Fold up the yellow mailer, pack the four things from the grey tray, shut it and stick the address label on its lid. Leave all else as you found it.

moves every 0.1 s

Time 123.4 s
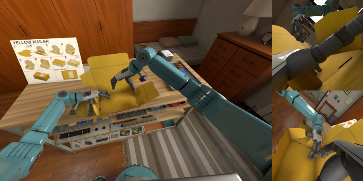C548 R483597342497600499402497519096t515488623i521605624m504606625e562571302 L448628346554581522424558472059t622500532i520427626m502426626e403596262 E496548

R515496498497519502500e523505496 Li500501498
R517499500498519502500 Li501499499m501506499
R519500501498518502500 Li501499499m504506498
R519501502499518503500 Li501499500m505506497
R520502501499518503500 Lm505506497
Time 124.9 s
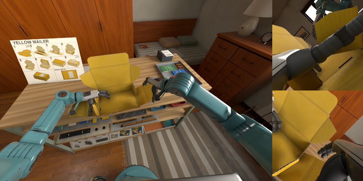C548 R519603339482597514467480592096t515488623i521605624m504606625e595587279 L448628346554581522424559473059t622500532i521426626m502426627e403596262 E496548

R529511495504518504500 Lm505503497
R529511494505517504500 Lm505503497
R529512493506517504500 Lm504504497
R527513493506517504500 Lm501504498
R524517494506515504500e512506470 Li499501499m498504499
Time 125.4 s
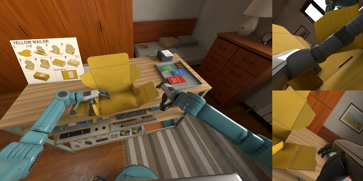C548 R534609335480593531500469595096t515488623i521605624m504606625e604592262 L448629346553582522423557472059t622500532i521426626m507426624e403596262 E496548

R520524495505511503500 Lm495504501
R514533497503507502500 Lm495504502
R507543500 Li500501500m496505503
R502540501 Li501500500m496506502
R500523501 Lm498505502
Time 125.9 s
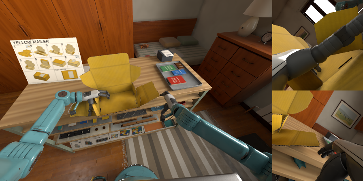C548 R540626334481591536509465593096t515488623i521605624m504606625e605596250 L448628346554581522424558473058t622500532i521427625m501427626e403596262 E496548

Lm500504502
Lm503504501
Lm505504499
Lm505504498
Lm505504497
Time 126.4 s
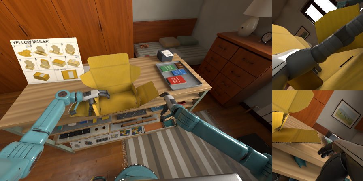C548 R540626334481591536509465593096t515488623i521605624m504606625e605596249 L448629346554581523424558472059t622500532i521427625m506425626e403596262 E496548

R499501503 Lm503504497
Lm500504497
Li500499501m496505498
Lm495505500
Li499499502m495504502
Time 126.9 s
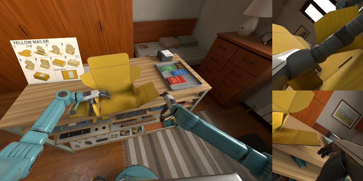C548 R540626334481591536509465593096t515488623i521605624m504606625e605597249 L448629346553582522423557472059t622500532i521425626m504427624e403596262 E496548

Li499500501m496505502
Li499501500m497505502
Li500503498m499505502
Li501501499m502504503
Lm505503502
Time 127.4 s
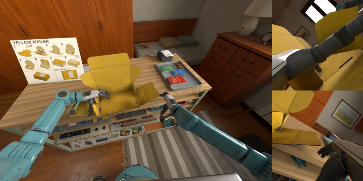C548 R540626334481591536509465593096t515488623i521605624m504606625e605597249 L448628346554581522424559473058t622500532i521427625m502427626e403596262 E496548

L500516499497500502500m505502502
L501517498m505501500
L501517497496501502500m504502499
Lm501503498
Li500499500m498505497
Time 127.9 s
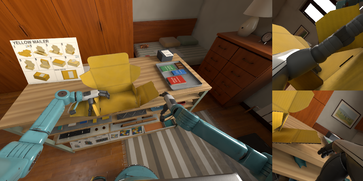C548 R540626334481591536509465593096t515488623i521605624m504606625e605597249 L447629346553582522423557472060t622500532i521426625m507424626e402596262 E496548

Lm495507497
Lm496509497
Lm496510497
L500516499497500501500i500502500m498511499
L499517499i500503499m499510500
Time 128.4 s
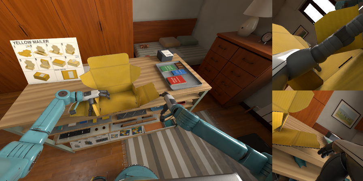C548 R540626334481591536509465593096t515488623i521605624m504606625e605597249 L448629346552583521422556472059t622500532i521426625m501426624e402596263 E496548

L498517499497500502500
Li500501500m505500503
Lm505501503
Li500501501m505503503
Li500502501m504505503
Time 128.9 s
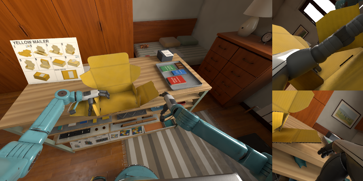C548 R540626334481591536509465593096t515488623i521605624m504606625e605597249 L447629346552583522422556472060t622500532i521426626m506424626e402595262 E496548

Lm502507502
Li499503500m500509501
hold
R499500501
R494495499501501499500
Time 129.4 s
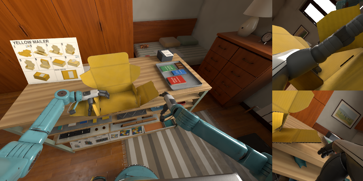C548 R539626334481591536509465593096t515488623i521605624m504606625e605597249 L447628346552582522423557472059t622500532i520427626m506425627e402595262 E496548

R487491496502501499500
R480493495e487509505
R476496495
R475494494501501498500
R473492493501502496500
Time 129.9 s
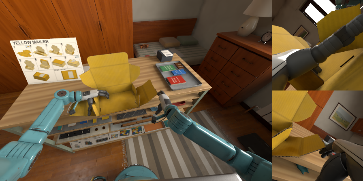C548 R530620331484590541512461591096t515488623i518609622m504606625e597601251 L447628346553582522423557472058t622500532i520428626m506425627e402595263 E496548

R474489493501503493500i503495502
R479484494503505492500i503495502
R481482494505506492500i503496501 L502519496
R480483494506508492500i502499501
R479485494507509493500e462508508
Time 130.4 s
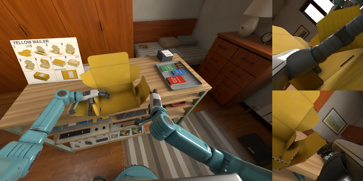C548 R519611328501587549517452586096t515488623i522605625m504606625e580608255 L447628346553582522423557472059t622500532i520428626m506425627e402595262 E496548

R478488495508511493500i500501500e461506508
R479493498507513494500
R479497501505515495500i500500499
R478499505504514496500i500501499
R478498509502510497500i500502499
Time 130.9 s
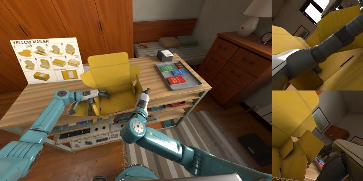C548 R509608328521581555531441574096t515488623i522601626m504606625e557610259 L447628346553582522423557472059t622500532i520428626m506425627e402595263 E496548

R479498514500505498500i500504498
R480497518498501500500i500506497e480490520
R480496521496498501500i500507497e488487526
R482497521495496502500i500507497e491486525
R489498514i500507497e495491515
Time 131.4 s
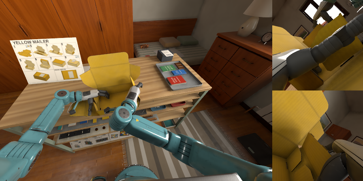C548 R499606336521583552531444577096t514487623i521604625m504606625e547605269 L447628346553582522423557472059t622500532i520428626m506425627e402595262 E496548

Re498497506
R499501502t502501500
R499501501499500500500t503501501i501505498
Ri501505498
hold
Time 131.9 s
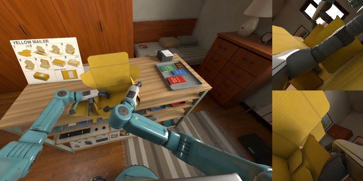C548 R499605336520584551531445578096t515487623i521607624m504606625e546604270 L447628346553582522423557472059t622500532i520428626m506425627e402595262 E496548

hold
R489501502499497500500e497495506
R477501501498495501500t502502500i500502499e493491512
R473502500496494502500e490489514
R474505500493493502500e491490513
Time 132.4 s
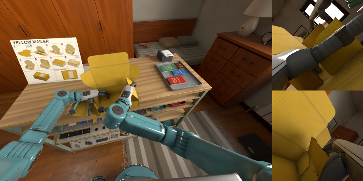C548 R490606336515586549526449582096t515488622i521607624m504606625e544601274 L447628346553582522423557472059t622500532i520428626m506425627e402595262 E496548

R481508503491490502500i500502499e501491514
R489510505491487502500e512493514
R495511507491484502500t504502500e520496510
R497513507491483500500t504503501i502501500
R499516507491484496500t503504501i503501500
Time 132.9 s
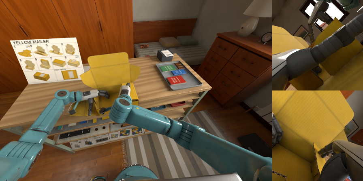C548 R485611337503593537504463593096t517488622i520607624m504606625e549598280 L447628346553582522423557472059t622500532i520428626m506425627e402595263 E496548

R501521506491487491500t502505501
R506520502489490488500
R510518499487492487500t499503501i499499501m501499501
R513514498485494488500
R515511498485496489500t498497500m500496501
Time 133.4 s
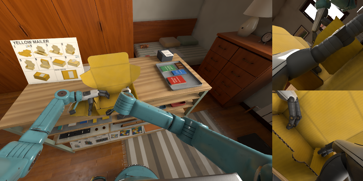C548 R489618336518597518483485597096t517492623i521606624m505610624e552596283 L447628346553582522423557472059t622500532i520428626m506425627e403595263 E496548

R511507499490499492500t498496500m499494502
R505504501495500497500m498494502
Rm498494501
R501501502
hold
Rm498497501
hold
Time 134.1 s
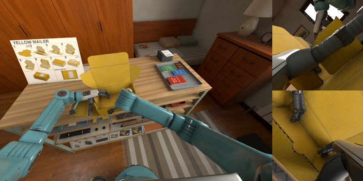C548 R492619335522597512481493598096t516488623i521606624m505605626e552595284 L447628346553582522423557472059t622500532i520428626m506425627e402595262 E496548

hold
R501497503492500499500m497498500
R502492505484498499500
R502490506481497499500m497499500e491484515
R502490506481497499500e493479519
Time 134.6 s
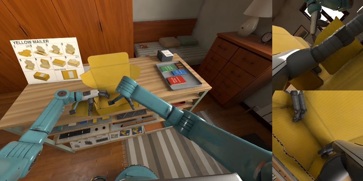C548 R492616335523597492477514596096t516488623i521606624m504605626e550591287 L447628346553582522423557472059t622500532i520428626m506425627e402595262 E496548

R502490506481497498500m498500500e495474522
R502490506481497498500e497471522
R502491506483495499500e499473519
R503493507486491499500m499500500e501475516
R504496508490487499500e505476515
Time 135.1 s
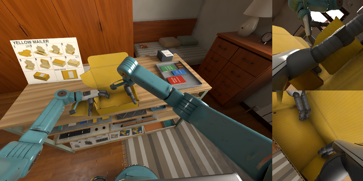C548 R494611337529590467466542584096t516488623i521606624m503605626e549578298 L447628346553582522423557472059t622500532i520428626m506425627e402596262 E496548

R505497510492484499500e507476514
R505498510493483499500e507476513
R505498510493483499500e505477511
R505498509493482499500m499502499e501482508
R505498509494482499500
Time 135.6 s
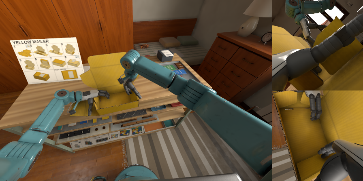C548 R497609340542585467443553563096t516488623i521606624m504606625e551566304 L447628346553582522423557472059t622500532i520428626m506425627e402595262 E496548

R505500509496482501500
R505501509498482502500m500501500
R505502509500483503500
R505504508502483505500
R505505508503482506500
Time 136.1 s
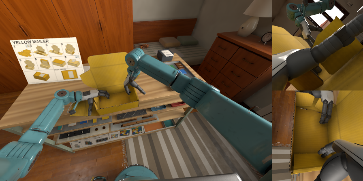C548 R499609344545587481422549540096t516488623i521606624m504607625e553565304 L447628346553582522423557472059t622500532i520428626m506425627e402595262 E496548

R506505508504482506500
R505505508504483506500m499499501
R505506507503483506500
R505506508503483507500
R505507510503484508500
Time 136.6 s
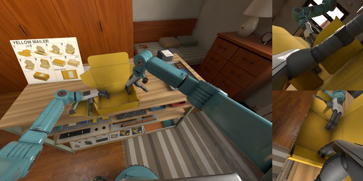C548 R502611348536593501408536515096t516488623i521606624m504607625e561568303 L447628346553582522423557472059t622500532i520428626m506425627e402595262 E496548

R505508511503485510500
R504509511502485511500m500499500
R504509512502485512500m500498500
R504509512502486512500
R504509512502486512500
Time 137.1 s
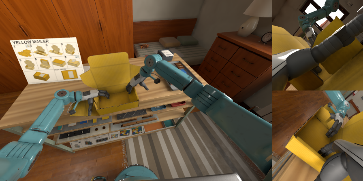C548 R503615354513598513402515490096t516488623i521606624m504607625e566571301 L447628346553582522423557472059t622500532i520428626m506425627e402595262 E496548

R504509511502487511500
R503507508501492507500
R501504504500497502500
hold
Ri500499501m499498501
Rt500502500i500494502m499499500
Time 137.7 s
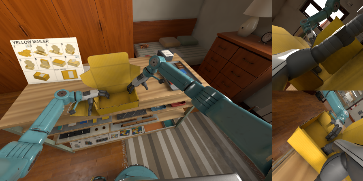C548 R503617356503599515402506480096t516488623i521607624m504607625e566573301 L447628346553582522423557472059t622500532i520428626m506425627e402595262 E496548

R496502502500499501500t500508501m500499500
R492503502499498502500t500512501i500495501
R490504502499498502500t499515501
R490504502499498502500t499513500m500501500
R490504501499499503500t500512500
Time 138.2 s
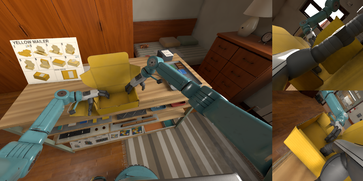C548 R500618356500599514403503477084t515505625i522602625m504606625e563573301 L447628346553582522423557472059t622500532i520428626m506425627e402595262 E496548

R490504501499499503500t500502500i500497501m500499500
Rt500504500i499493501m500496500
R498502502t500503500
R499502502500499500500t500507499i500491500m500494500
Rm500495500
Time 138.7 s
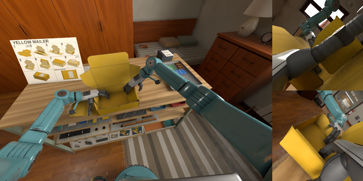C548 R497619356497599514403500475071t515513624i521596625m504602625e561573301 L447628346553582522423557472059t622500532i520428626m506425627e402595262 E496548

R500501501500500500500t500505499i500493500m500496500
Rt500504500i500494500m500496500
Rt500504500i500494500m500496500
Rt500504500
Rt500503500i500494500m500497500
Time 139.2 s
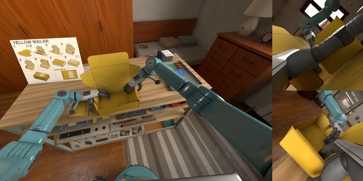C548 R497618356497599514403500475058t515520624i521590625m504595625e561573301 L447628346553582522423557472059t622500532i520428626m506425627e402595262 E496548

Rt500503500m500497500
Ri500494500
R499502502t500503500i500494501m500498500
R498503502m500498500
R496504502t500502500i500495500m500498500
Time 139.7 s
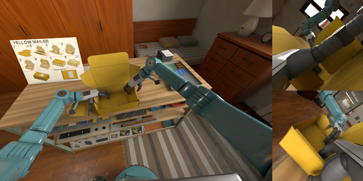C548 R496619356496599514403500475050t515523624i521586626m504591625e560573301 L447628346553582522423557472059t622500532i520428626m506425627e402595262 E496548

R495504502t500502500i500496500m500498500
R496504502500501500500t500502500i500496500m500498500
Rt500503500i500496500m500498500
R501502502m500498500
Rt500503500i500496500m500497500
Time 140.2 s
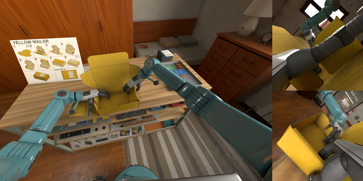C548 R495620356496599514403500476044t515527624i521582626m504589625e559573301 L447628346553582522423557472059t622500532i520428626m506425627e402595262 E496548

R501502502
R502502502t500502500i500496500m500498500
Rt500502500i500495500m500498500
R502501502m500498500
Rt500502500m500498500
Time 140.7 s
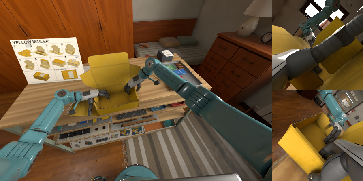C548 R496620356497599514403500476038t515530624i522580626m504585625e560573301 L447628346553582522423557472059t622500532i520428626m506425627e402595262 E496548

Rt500502499i499495499m500498500
Rt500502499i499494499m500498500
hold
Rt500501500
Rm500499500
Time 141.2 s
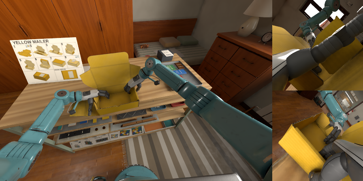C548 R496620356497599514403500476033t515532623i521578625m504582625e560573301 L447628346553582522423557472059t622500532i520428626m506425627e402595262 E496548

hold
Rt500501500
Rm500499500
Ri500495500
hold
Rt500501500
Rm500499499
Ri500495499
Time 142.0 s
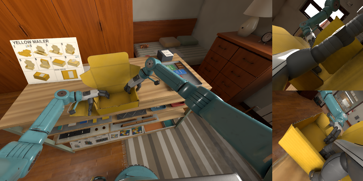C548 R496620356497599514403500476030t516534623i521577626m504581625e560573301 L447628346553582522423557472059t622500532i520428626m506425627e402595262 E496548

Rt500501500m500499500
hold
hold
Rt500502500i500495500m500499500
hold
Rt500504499i500494499m500498500
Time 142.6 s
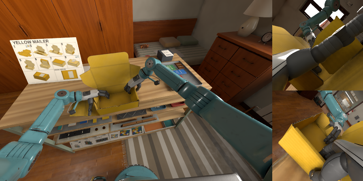C548 R496620356497599514403500476027t516535623i521575626m504580625e560573301 L447628346553582522423557472059t622500532i520428626m506425627e402595262 E496548

Rt500505499i500493499m500497500
Rt500506498i500492499
Rt501507498i500492499m500497500
Rt501509497i500492498m500497499
Rt501510497i499492498m500497499
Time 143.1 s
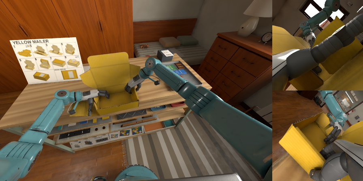C548 R496620356497599514403500476021t516537623i521571625m504575625e560573301 L447628346553582522423557472059t622500532i520428626m506425627e402595262 E496548

Ri499491498
Rt501511496m500498500
Rt501513496i500490498m500498500
Rt501514495i500489498m500498500
Rt502515495i500488498m500498500
Rt502516494i499486497m500498500
Rt502517493m500497499
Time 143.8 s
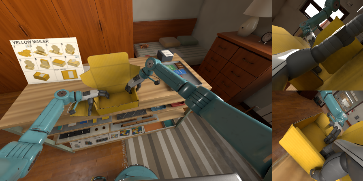C548 R496620356497599514403500476017t516539623i521570625m504571624e560573301 L447628346553582522423557472059t622500532i520428626m506425627e402595262 E496548

Rt502519492i499485496m500497499
Rt502520492i500484496m500497499
Rt502521491
Rt502522490i500483495m500497499
hold
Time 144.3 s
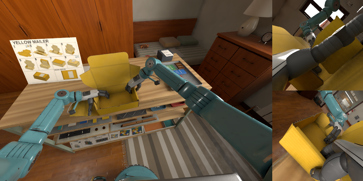C548 R496620357497599514403500476014t516540623i522568625m504569623e560573301 L447628346553582522423557472059t622500532i520428626m506425627e402595262 E496548

Rt503523490i499483495m500497500
Rt503524489i499483495m500497500
Rt503525488i499483494
Rt503526488i499483494m500497499
Rt503526487i499483494m500496498
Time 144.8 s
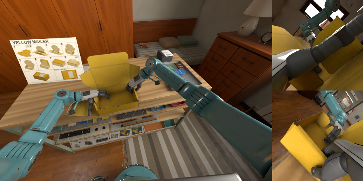C548 R497620357497599514403500477005t516543622i521562624m504565623e560573301 L447628346553582522423557472059t622500532i520428626m506425627e402595262 E496548

Rt503526487
hold
Rm500499500
R495501500502499501500
R496501499508499502500
R497501498515500504500
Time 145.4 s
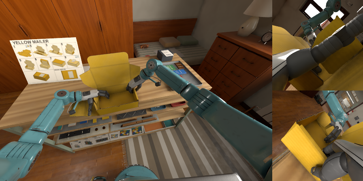C548 R497620357495597522403501476004t516544622i521562624m504564622e563575300 L447628346553582522423557472059t622500532i520428626m506425627e402595262 E496548

R498502498518500505500
R498503498519499506500m500498499
R498503498519499506500
R498504498519499505500
R498504499519500505500
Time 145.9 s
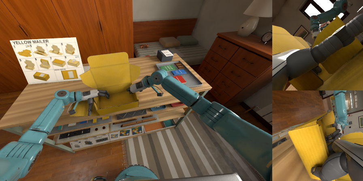C548 R497620356487583554403500476004t516544622i521562624m504564622e576585291 L447628346553582522423557472059t622500532i520428626m506425627e402595262 E496548

R498505499518500505500
R498506499516499504500
R497507500514499503500
R497508500512500503500
R497509500510500503500
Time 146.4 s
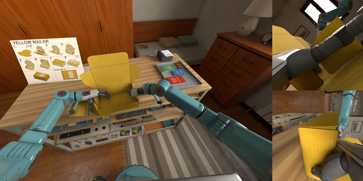C548 R497620356482566573403499477004t516544622i521562624m504564622e581591283 L447628346553582522423557472059t622500532i520428626m506425627e402595263 E496548

R497511501509500502500
R498512500509499501500
R498513500i499485495
hold
Ri499485494
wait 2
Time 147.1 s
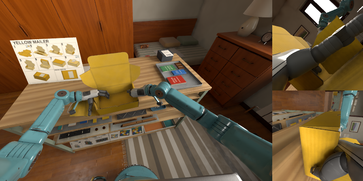C548 R497620357482563575403499477004t517543622i522562624m504564622e582592282 L447628346553582522423557472059t622500532i520428626m506425627e402595263 E496548

R498511501503499500500t501517492i499490497m500499500
R498508501499499499500t500504498i500498499m500499500
R498502499497498498500t500499500i500501500m500501500
R499494496495499498500t501499500i500502500m500502500
R502481490492499497500t501500500i500502500m500503500
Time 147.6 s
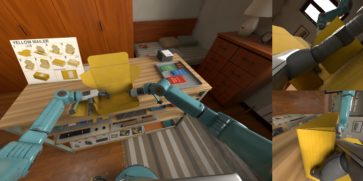C548 R497619355483569570403500476009t516540623i521563624m504565622e582591283 L447628346553582522423557472059t622500532i520428626m506425627e402595262 E496548

R503470486489500497500t501500499i500503500m500503500
R502466485486500497500t500491500i500508501m500508501
R500468488484500497500t499477500i500514501m500515502
R497475495483500499500t499471500i500516501m500517502
R493483503481500501500t499482501i500510501m500511502
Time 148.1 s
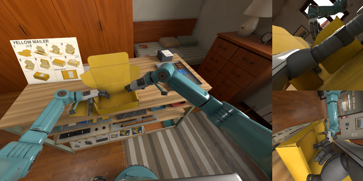C548 R498604347486585550403498476044t516519624i521577625m504580624e581582291 L447628346553582522423557472059t622500532i520428626m506425627e402595262 E496548

R490489509480500502500t499494500i500504500m500504501
R489492511481501502500i500499500m500499500
R488492512481501502500t500501500m500497500
R488492512481500502500m500496500
R487494511481500502500
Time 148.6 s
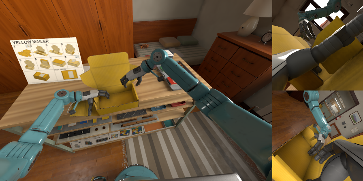C548 R492598351482597517403485480053t515513624i521580625m504582625e568574300 L447628346553582522423557472059t622500532i520428626m506425627e402595262 E496548

R486498510483501501500
R483505506488503496500
R480513502493504491500
R480525499498504488500
R482535497501504488500
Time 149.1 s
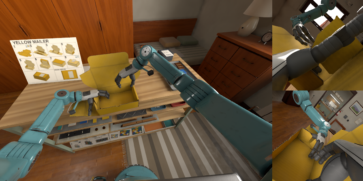C548 R483603352491600499401491487052t515513624i521580625m504580625e553567303 L447628346553582522423557472059t622500532i520428626m506425627e402595262 E496548

R488541498501502492500
R493542500
R498539500
R499531500
R500518502
